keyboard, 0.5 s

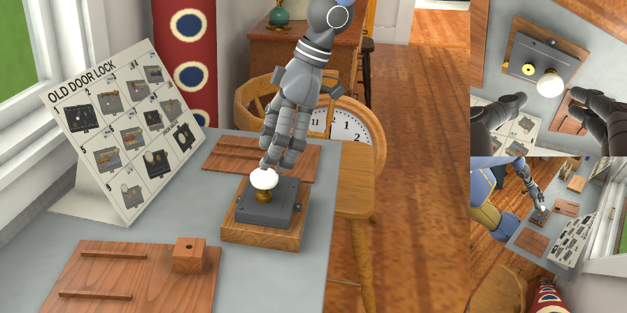R 65 413 791, -34 94 -4, 12 0 -99, 63, tips 0 -44 176, 15 42 178, -15 43 178. Base. Camera 580, 0 47 88, 100 0 0

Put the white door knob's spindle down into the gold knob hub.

> d26 r42 w8
